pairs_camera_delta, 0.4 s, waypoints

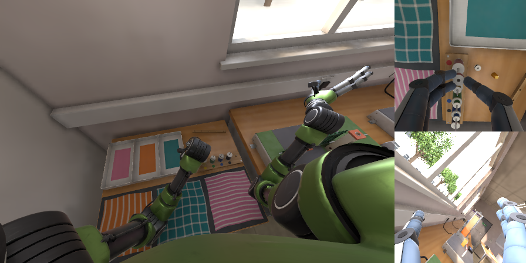R 550 -206 513, 69 -72 6, 22 13 -97, 126, tips 0 -75 146, 12 74 147, -12 74 147. L -9 137 713, 0 56 83, -17 -81 56, 12, tips 0 14 144, 12 -15 146, -12 -14 146. Base. Head -10 55. Camera 791, 0 -57 -82

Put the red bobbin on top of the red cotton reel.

R: position x=+0 y=+0 z=+0 thumb thumb_x=+0 thumb_y=+0 thumb_z=+0 index index_x=+0 index_y=+0 index_z=+0 middle middle_x=+0 middle_y=+0 middle_z=+0 | L: position x=+1 y=+4 z=+2 rotation rx=-0.2 ry=+0.0 rz=+0.0 grip=-12 thumb thumb_x=+0 thumb_y=-5 thumb_z=-2 index index_x=+0 index_y=+6 index_z=-2 middle middle_x=+0 middle_y=+3 middle_z=-1 | base forward=+0 left=+0 turn_left=+0.0
